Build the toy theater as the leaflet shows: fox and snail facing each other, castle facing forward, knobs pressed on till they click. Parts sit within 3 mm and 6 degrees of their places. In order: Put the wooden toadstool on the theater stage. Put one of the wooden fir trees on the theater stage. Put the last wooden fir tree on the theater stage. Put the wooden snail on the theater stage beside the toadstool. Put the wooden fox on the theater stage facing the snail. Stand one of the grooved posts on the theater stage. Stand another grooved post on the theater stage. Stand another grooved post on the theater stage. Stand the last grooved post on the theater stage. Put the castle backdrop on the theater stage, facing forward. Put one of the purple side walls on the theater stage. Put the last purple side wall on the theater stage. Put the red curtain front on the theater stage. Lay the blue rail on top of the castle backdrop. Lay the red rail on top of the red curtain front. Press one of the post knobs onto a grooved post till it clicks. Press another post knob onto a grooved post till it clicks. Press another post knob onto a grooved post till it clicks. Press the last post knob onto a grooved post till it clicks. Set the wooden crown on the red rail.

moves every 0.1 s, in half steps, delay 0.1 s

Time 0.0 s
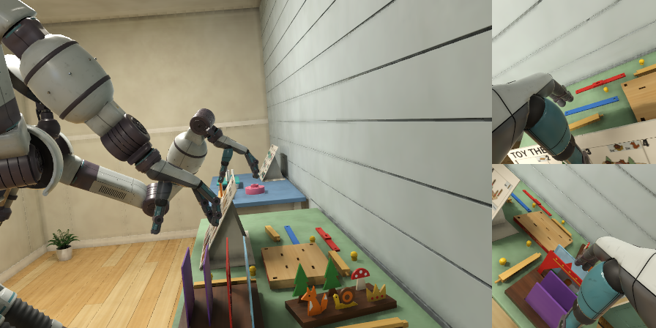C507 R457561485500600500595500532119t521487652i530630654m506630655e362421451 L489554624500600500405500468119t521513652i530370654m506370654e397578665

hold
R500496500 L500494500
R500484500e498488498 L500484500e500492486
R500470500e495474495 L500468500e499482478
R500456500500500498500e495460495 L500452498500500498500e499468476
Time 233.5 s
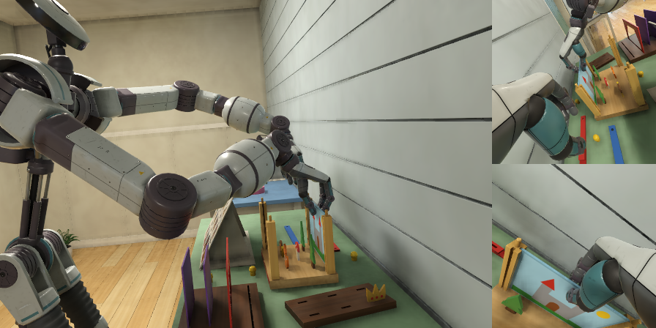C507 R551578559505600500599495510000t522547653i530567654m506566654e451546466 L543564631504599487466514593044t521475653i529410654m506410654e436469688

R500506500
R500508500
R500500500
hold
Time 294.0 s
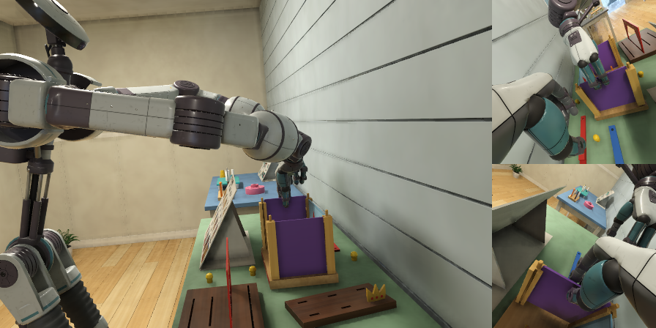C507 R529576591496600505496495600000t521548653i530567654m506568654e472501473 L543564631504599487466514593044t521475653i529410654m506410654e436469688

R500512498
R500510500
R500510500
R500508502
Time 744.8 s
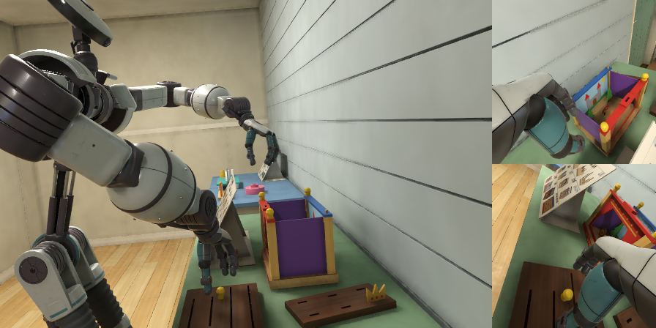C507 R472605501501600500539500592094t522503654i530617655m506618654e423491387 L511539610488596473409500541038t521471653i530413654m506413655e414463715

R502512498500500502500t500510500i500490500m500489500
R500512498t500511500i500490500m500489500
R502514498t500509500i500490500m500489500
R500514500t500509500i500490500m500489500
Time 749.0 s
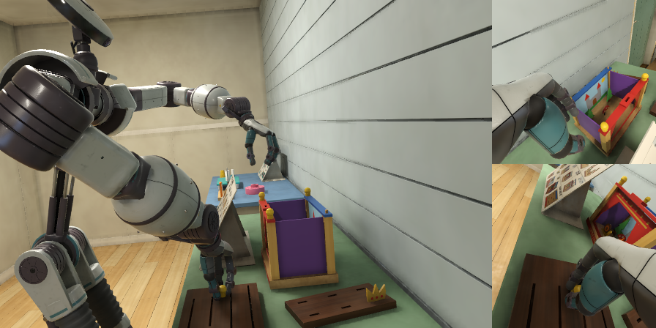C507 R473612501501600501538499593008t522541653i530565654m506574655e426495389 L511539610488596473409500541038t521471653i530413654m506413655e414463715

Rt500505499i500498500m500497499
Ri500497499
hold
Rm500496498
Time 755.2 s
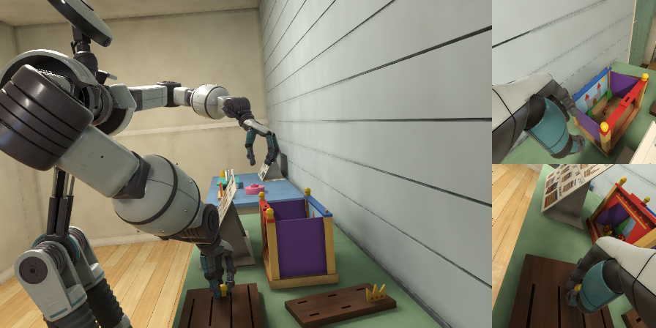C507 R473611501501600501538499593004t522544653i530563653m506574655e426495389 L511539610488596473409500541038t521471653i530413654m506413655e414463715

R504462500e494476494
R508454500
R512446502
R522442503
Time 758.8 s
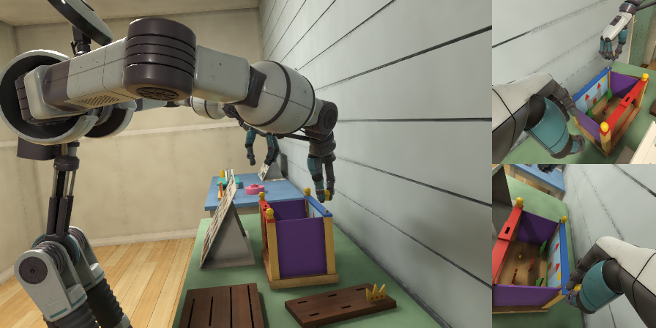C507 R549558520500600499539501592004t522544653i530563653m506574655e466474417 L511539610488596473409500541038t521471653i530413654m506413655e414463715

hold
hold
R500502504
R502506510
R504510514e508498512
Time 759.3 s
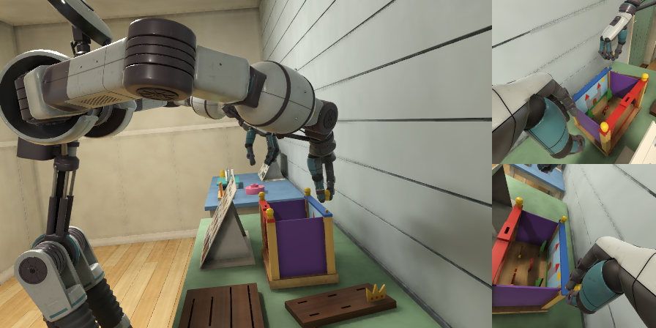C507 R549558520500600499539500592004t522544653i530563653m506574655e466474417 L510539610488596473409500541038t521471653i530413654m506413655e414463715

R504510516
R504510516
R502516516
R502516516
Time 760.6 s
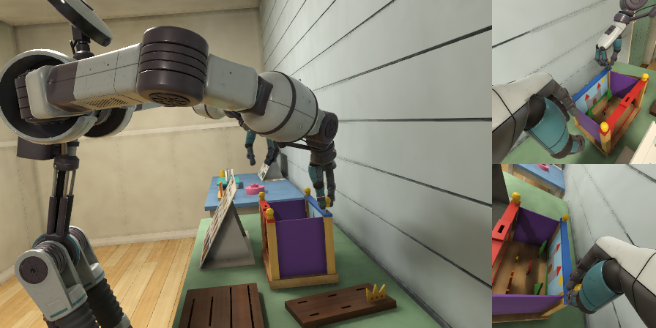C507 R551564526500600499539500592004t522544653i530563653m506574655e470477422 L511539610488596473409500541038t521471653i530413654m506413655e414463714

R500502498
R500504498
R500508498
R500508500
R500506500t500504499m500495498
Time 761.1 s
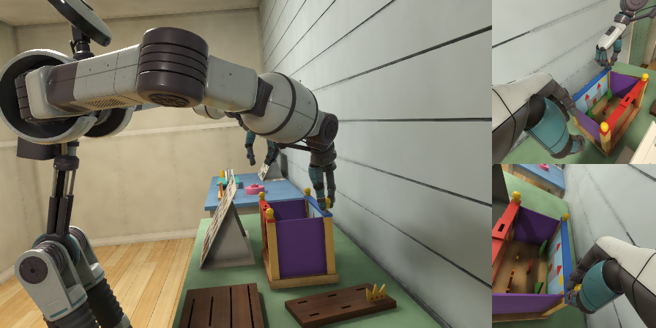C507 R551565526500600499539500592004t522544653i530563653m506574655e470477422 L511539610488596473409500541038t521471653i530413654m506413655e414463714

R500504500
hold
R498502500
hold
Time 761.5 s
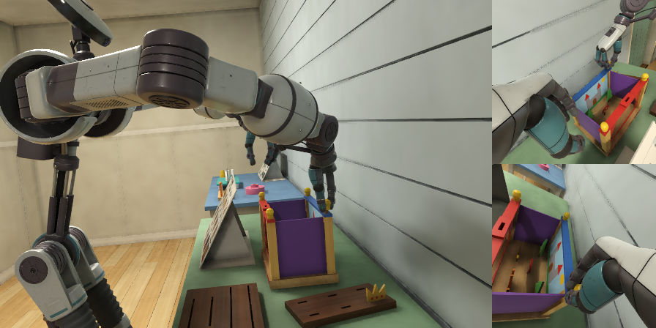C507 R551566526500600499539500592004t522544653i530563653m506573655e470478422 L511539610488596473409500541038t521471653i530413654m506413655e414463714

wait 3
R500502500
R500504502e502496502
hold
R502504502
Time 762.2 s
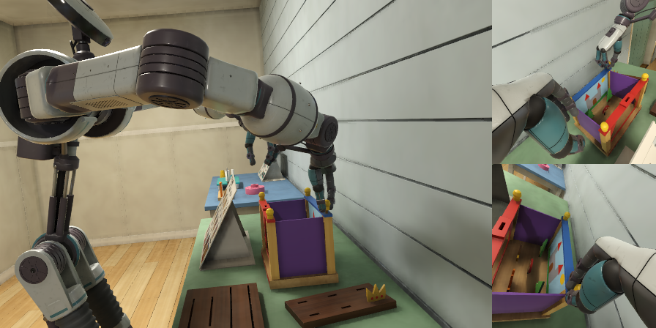C507 R550566526500600499539500592004t522544653i530563653m506573655e470478422 L511539610488596473409500541038t521471653i530413654m506413655e414463714

hold
R500504500
hold
R500504498
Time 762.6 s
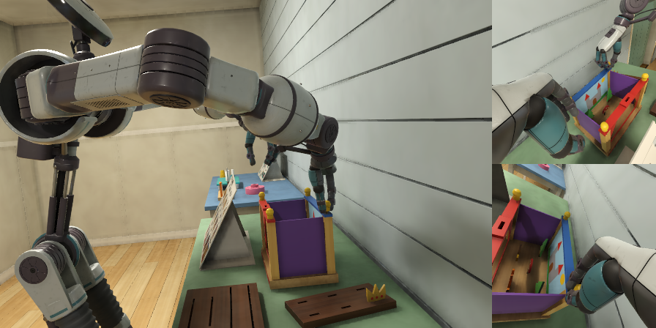C507 R551567526500600499539500592004t522544653i530563653m506573655e470477423 L511539610488596473409500541038t521471653i530413654m506413655e414463714

hold
hold
R502502500
R502504500
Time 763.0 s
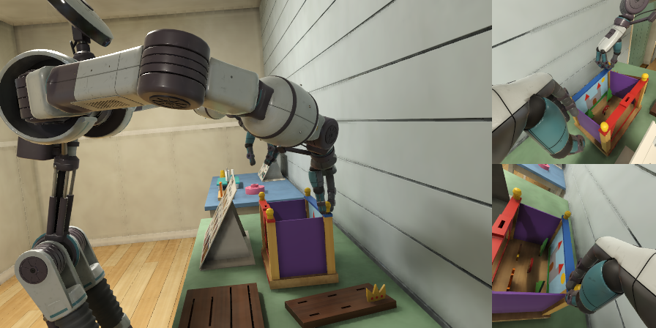C507 R551568526500600499539500592004t522544653i530563653m506573655e470478423 L511539610488596473409500541038t521471653i530413654m506413655e414463714

hold
R500504500
R498504500
R500500500
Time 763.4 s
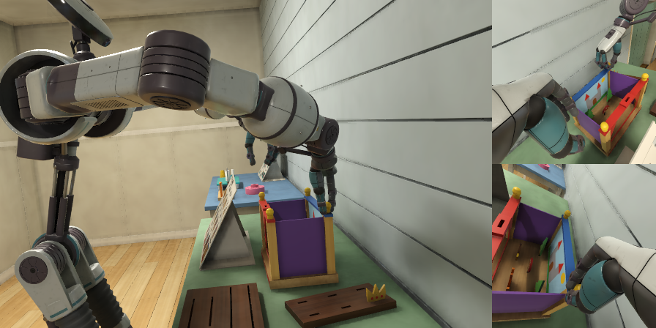C507 R551568526500600499539500592004t522544653i530563653m506573654e470478423 L511539610488596473409500541038t521471653i530413654m506413655e414463714

hold
hold
R500500500
hold
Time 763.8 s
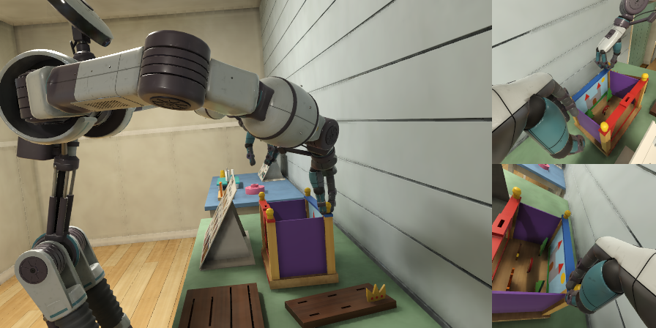C507 R551568526500600499539500592004t522544653i530563653m506573654e470478423 L511539610488596473409500541038t521471653i530413654m506413655e414463714

Rt498504498
Rt498504499
Rt499502499m500498499
Rt500500501m500501500
Rt500499500i500501500
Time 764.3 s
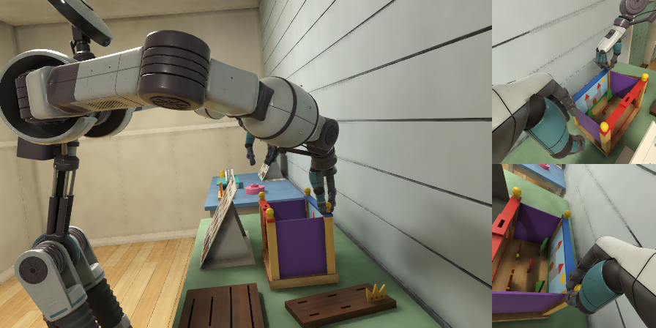C507 R551568526500600499539500592004t522544653i530563653m506573654e470478423 L510539610488596473409500541038t521471653i530413654m506413655e414463714

Rm500501500
Rt500499500i500502500m500501500
Rt500498500i500503500m500502500
Rt500494500i500508501m500506500
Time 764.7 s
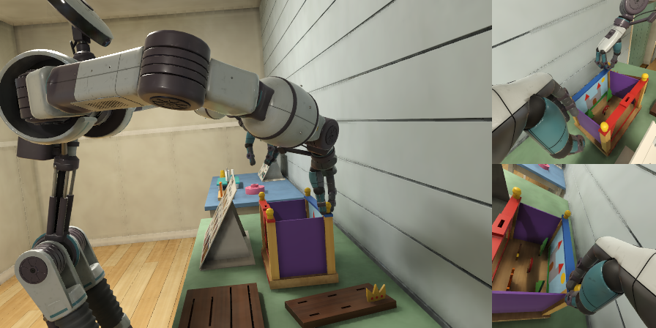C507 R551568526500600499539500592007t522542653i530564653m505575654e470478423 L510539610488596473409500541038t521471653i530413654m506413655e414463714

Rt500491500i500515501m500511500
Ri500514501m500509500
Ri500510501m500504500
Rt499499500i500505501
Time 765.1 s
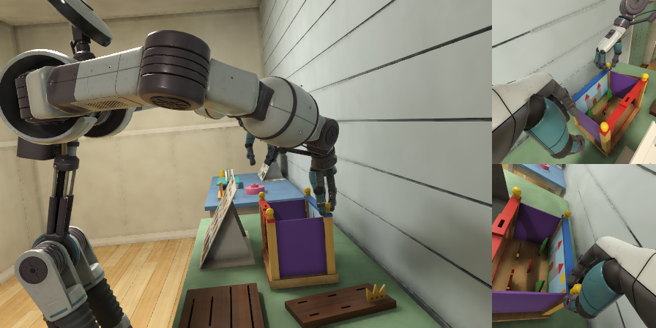C507 R551568526500600499539500592026t522534653i530578654m505584654e470478423 L511539610488596473409500541038t521471653i530413654m506413655e414463714

Rm500498500
Ri500503500m500498500
hold
hold
Ri500502501
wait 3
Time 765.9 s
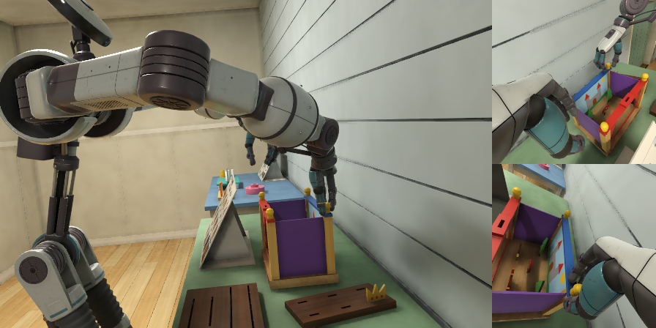C507 R551568526500600500539500592030t521533653i530583655m506583654e470478423 L510539610488596473409500541038t521471653i530413654m506413655e414463714

R500502500
R500500500
R500490500i499501500
R502480500
R502472500502500500500i500499500
R500472498
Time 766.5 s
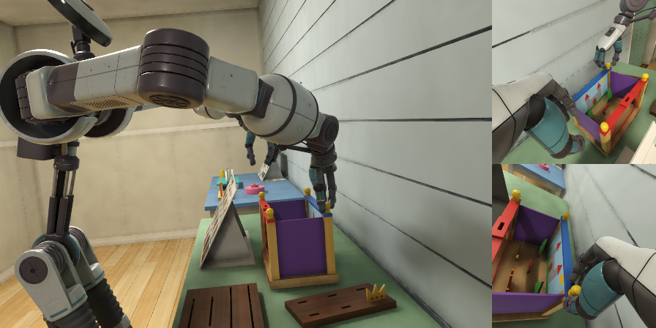C507 R551565526500600500539500592030t521533653i529584655m506583654e470477422 L511539610488596473409500541038t521471653i530413654m506413655e414463714

R498476498
R502480498
hold
hold
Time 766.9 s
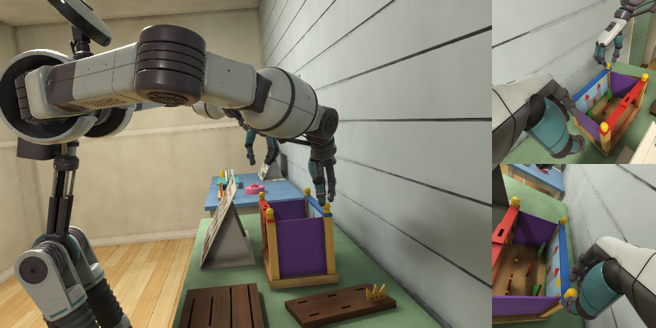C507 R551561526500600500539500592030t521533653i530583655m506583654e469476421 L510539610488596473409500541038t521471653i530413654m506413655e414463714

hold
R500498500t500503500i500496500m500498500
R498498502t500506500i500494500m500495500
Ri500494500
Rt500505500i500494500m500495500
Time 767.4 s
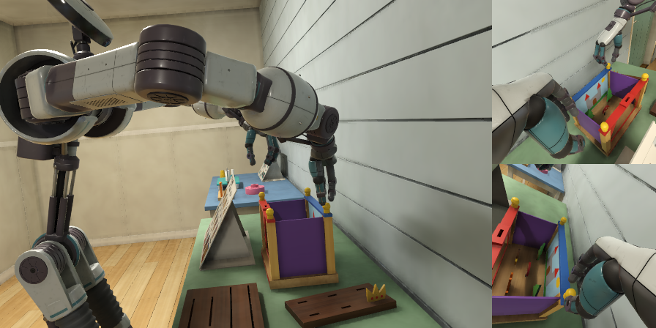C507 R551560526500600500539500592024t521536653i530579655m506581654e469476421 L511539610488596473409500541038t521471653i530413654m506413655e414463714

Rt500505500i500494500m500495500
Rt500505500i500493500m500495500
Rt500505500i500493500m500495500
Rt500505500i500493500m500495500
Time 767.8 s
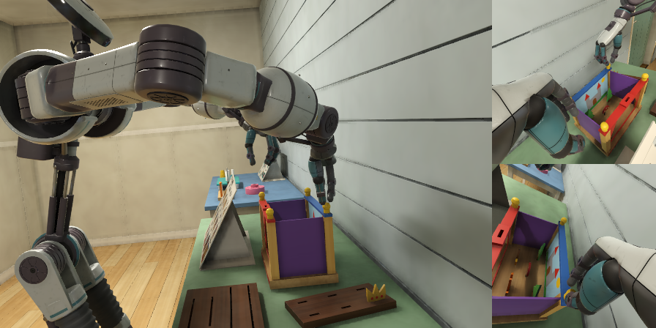C507 R551561526500600500539500592011t521542653i530572655m506575654e469476421 L511539610488596473409500541038t521471653i530413654m506413655e414463714

Rt500505500i500494499m500495500
Rt500505500m500495500
Rt500505500m500495500
Rt500504498i500497499m500499499
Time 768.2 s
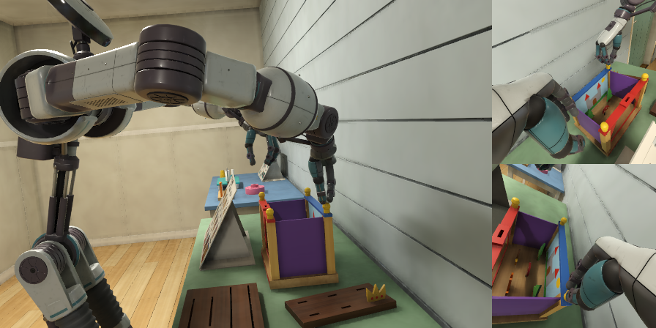C507 R551561526500600500539500592000t522548654i530565655m506568655e469476421 L510539610488596473409500541038t521471653i530413654m506413655e414463714

Rt501513495i500491497m501496498
Rt502523491i499485494m501493497
Rt504528488i499481491m501491496
hold
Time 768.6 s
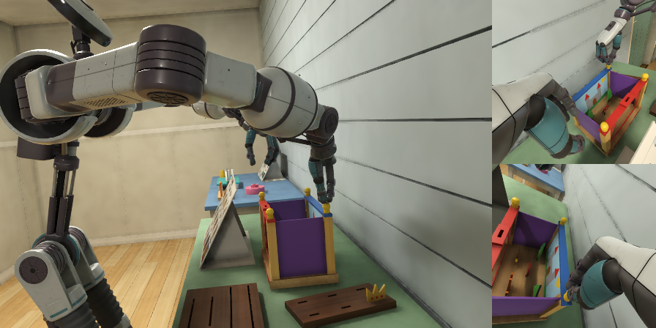C507 R551561526500600500539500592000t521552652i530564655m506564653e469476421 L511539610488596473409500541038t521471653i530413654m506413655e414463714

R502502500t505526489
R502504500
R500506500
hold
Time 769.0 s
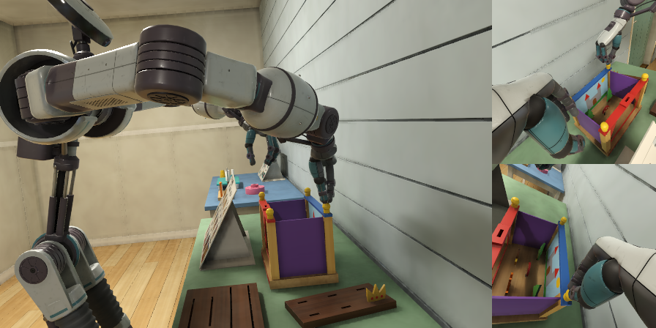C507 R551561526500600500539500592000t519553652i526565654m506562652e469476422 L510539610488596473409500541038t521471653i530413654m506413655e414463714

R498506500
R498508500
R500508500
R500508500
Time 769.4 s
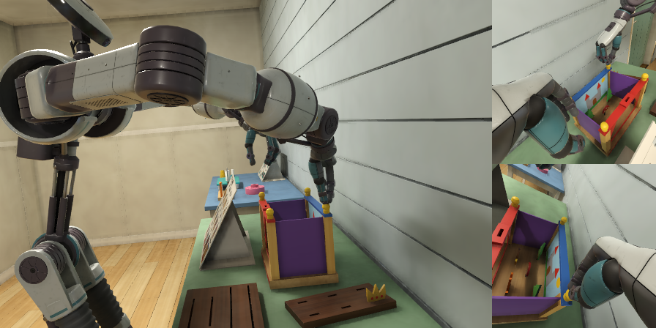C507 R551561526501600500539499592000t519553652i526565654m506562652e469476422 L510539610488596473409500541038t521471653i530413654m506413655e414463714

R498510498
R498510498
R500512498
R500514500
Rt505523491i503480493m500497499
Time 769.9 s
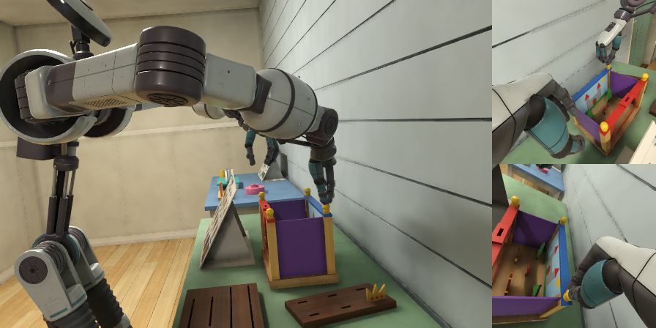C507 R551561526501600500539499592000t519553652i526565654m506562652e469477422 L510539610488596473409500541038t521471653i530413654m506413655e414463714

R500516498t505519493i503483494m500498500
R500518498t504514495i504486495m500500501
Rt504514495i503489495e502500504
R498518498t504516494
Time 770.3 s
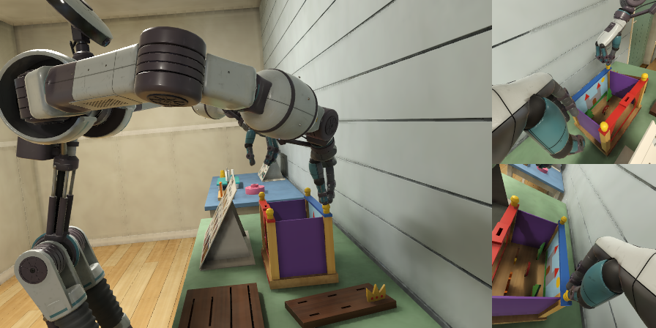C507 R551562526501600501539499592000t520552653i530563655m506561651e469477422 L510539610488596473409500541038t521471653i530413654m506413655e414463714

R498520498i499489495
Rt503517494i499488495m500499500
R502502500500500500500t503518493i499486494
R500502500500500502500i498484494m500498500
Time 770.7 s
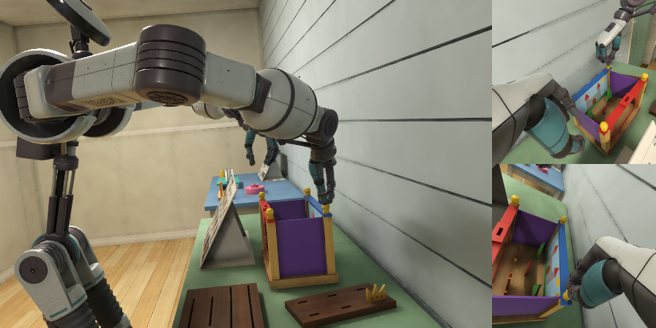C507 R551562526501600500539499592000t521553652i531564655m506562651e470476422 L510539610488596473409500541038t521471653i530413654m506413655e414463714

Rt503519492i498486494
Rt504520492i499485493m500497499
Rt504521492i500481493 L500500500
R500504500t504522491i499484493
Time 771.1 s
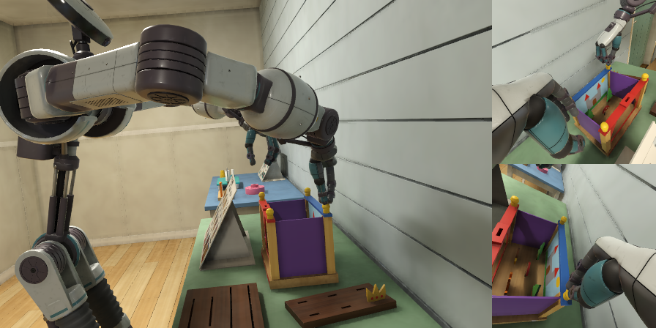C507 R551561526501600500539499592000t520553652i531564655m506562652e469476422 L511539610488596473409500541038t521471653i530413654m506413655e414463714

R500504500
R500502500500500502500t503511495i497493496m500503500
R500498500t503491500i500507499m500510501
Rt502478502i501519500m500516502
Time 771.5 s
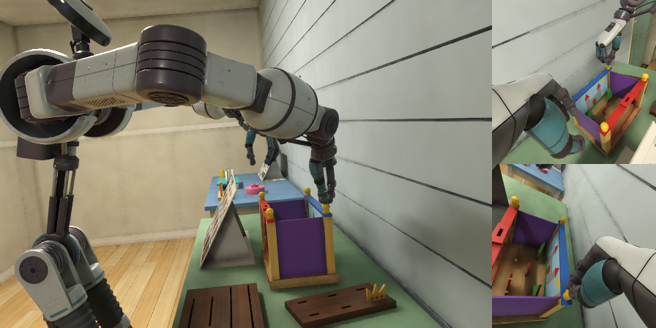C507 R551561526500600500539500592000t519554651i530564655m506564652e469476422 L511539610488596473409500541038t521471653i530413654m506413655e414463714

Rt502477502i500519500m500513501
Ri500515500m500514501
Ri500506500
hold
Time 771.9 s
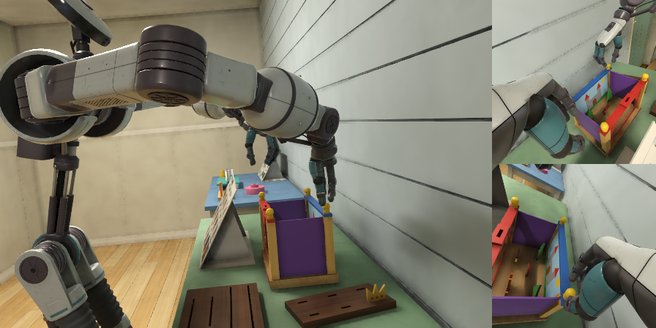C507 R551561526500600500539500592031t521532653i530584654m506582654e469476422 L511539610488596473409500541038t521471653i530413654m506413655e414463714

hold
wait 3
R500504498
R500508498
R500512498
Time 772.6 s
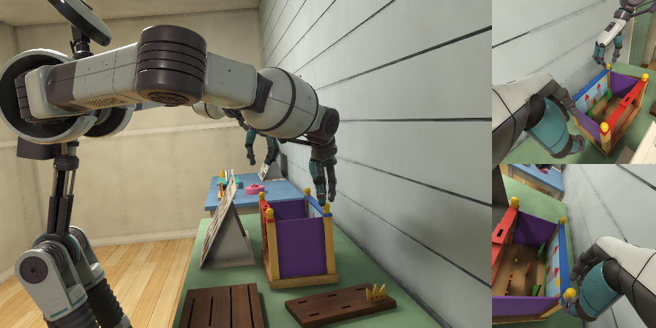C507 R551561526500600500539500592034t521531653i530585654m506585654e469476422 L511539610488596473409500541038t521471653i530413654m506413655e414463714

R500514500
R500514502
R500514502
R502514500
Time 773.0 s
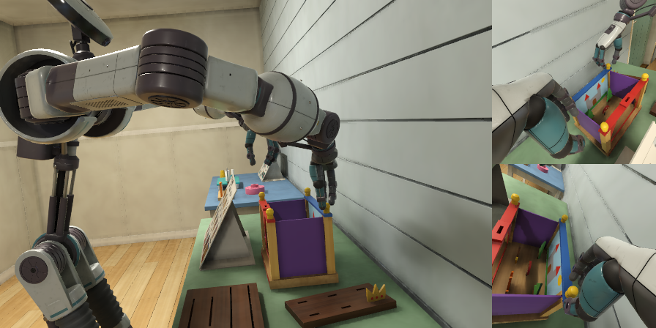C507 R551564526500600501539500592034t521531653i530585654m506585654e470478422 L511539610488596473409500541038t521471653i530413654m506413655e414463714

R502514498
R500512500
R500508500
R500508500
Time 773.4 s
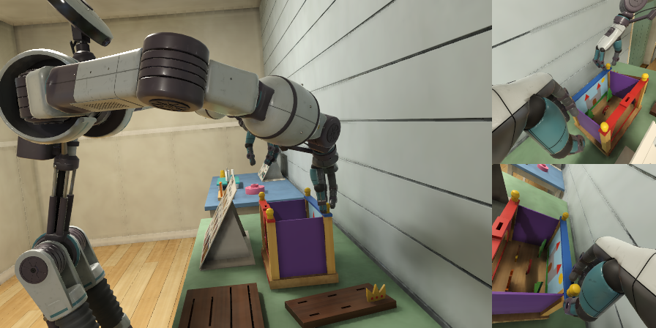C507 R552566526500600501539500592034t521531653i530585654m506585654e470479422 L511539610488596473409500541038t521471653i530413654m506413655e414463714

hold
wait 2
Rt500502500i500499500m500499500
R500502500t500506500i500496500m500495500
hold
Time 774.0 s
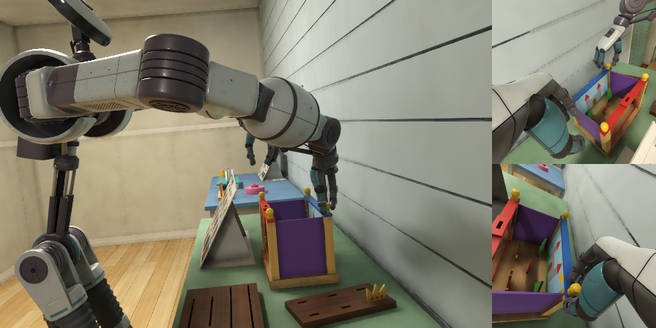C507 R552567526500600501539500592033t522532653i530585654m506585654e470480423 L511539610488596473409500541038t521471653i530413654m506413655e414463714

Ri500495500m500495500
Rt500504500i500495500m500495500
Ri500495500m500495500
Rt500504500i500495500m500495500
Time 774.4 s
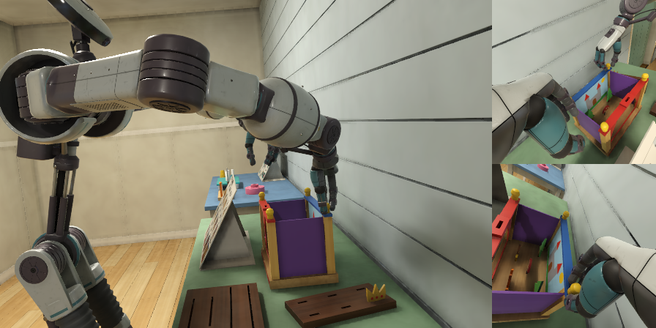C507 R552567526500600501539500592020t522538653i530578655m506578654e470480423 L511539610488596473409500541038t521471653i530413654m506413655e414463714

Rt500504500i500495500m500495500
Rt500504500i500495500m500495500
Rt499500500i500499500m500499500
Rt500504499i500498499m500500499
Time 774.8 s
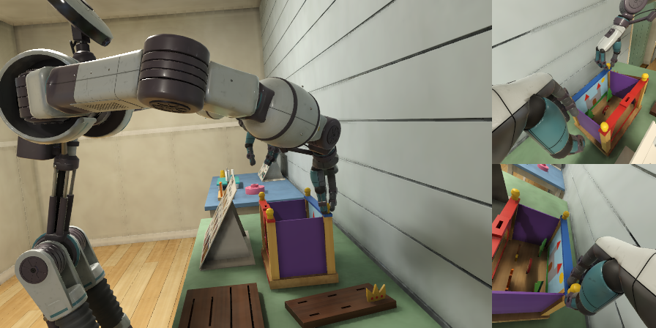C507 R552567526500600500539500592013t522540654i530574655m506573655e470480423 L511539610488596473409500541038t521471653i530413654m506413655e414463714

Rt500506498i500497499m500499499
hold
Rt500506498i500496499m500497499
hold
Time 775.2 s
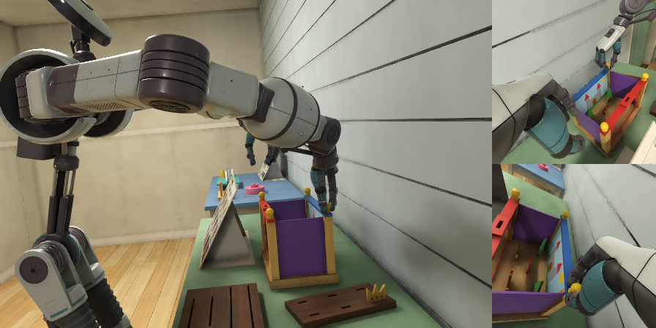C507 R552567526500600501539500592011t522542653i530573655m506573654e470480423 L511539610488596473409500541038t521471653i530413654m506413655e414463714

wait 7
R500498500
R498496500
hold
hold
hold
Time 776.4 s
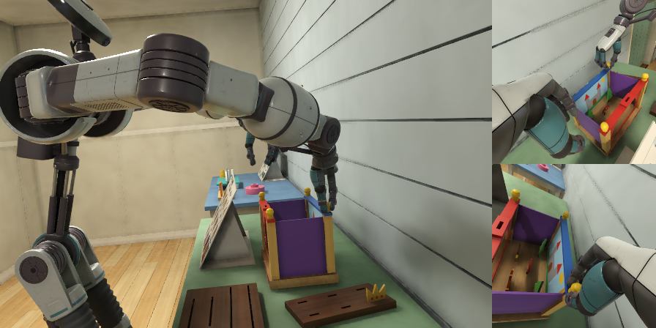C507 R551567526500600501539500592011t522542653i530573655m505573654e470479422 L511539610488596473409500541038t521471653i530413654m506413655e414463714

hold
hold
hold
R500498500
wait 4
R500502500t501504499i499496499
R500504500
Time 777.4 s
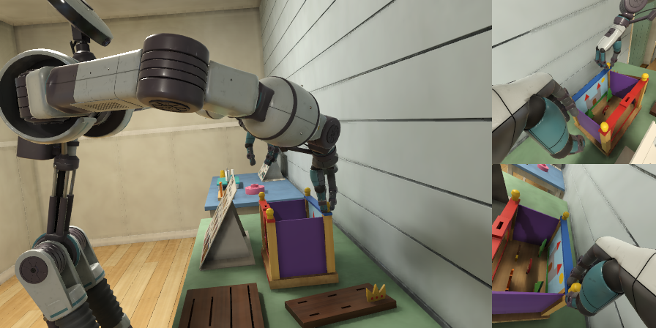C507 R551567526500600501539500592011t522542653i530573655m505573654e470479422 L511539610488596473409500541038t521471653i530413654m506413655e414463714

R500506500e502496502
hold
R500502500
R500502500
